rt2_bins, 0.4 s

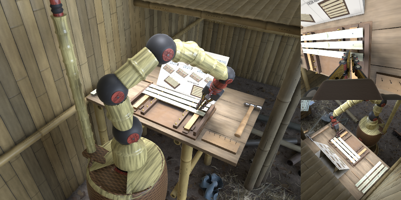R 501 -144 864, 8 39 -92, 0 -92 -40, 2. Base. Camera -522 -485 1713, 66 44 -61, 54 -84 -2

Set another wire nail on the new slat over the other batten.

0 128 127 126 151 128 128 255 128 128 128
